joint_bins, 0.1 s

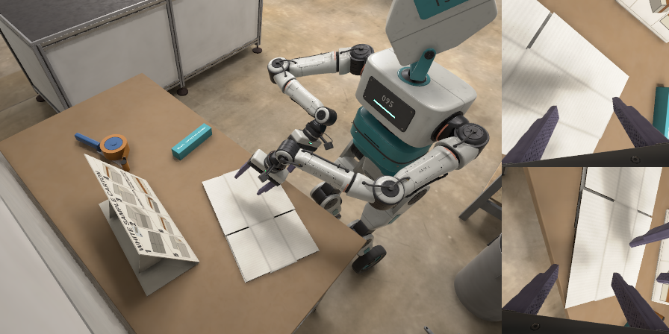R joints 73 36 -91 131 -143 95 6, 447 -116 863, 59 -3 -81, 81 -5 59, 90. L joints 78 4 -76 64 71 -68 -86, 605 -95 885, 28 -37 -88, 52 -71 47, 92. Torso joints 326. Base. Camera 962 512 1853, -32 -54 -78, -88 48 3

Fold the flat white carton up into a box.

128 128 128 128 128 128 128 111 128 128 128 128 128 128 128 117 128 128 128 128
